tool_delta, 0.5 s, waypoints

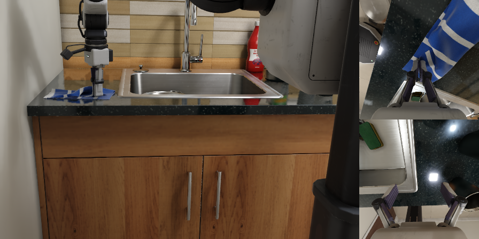R 348 210 1320, 0 100 0, 99 0 11, 96. L -244 279 1169, -1 100 2, -56 -3 83, 2. Camera 469, 1 30 95, 100 -3 0

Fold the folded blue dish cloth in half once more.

R500500500500500500500 L478470495504501465498
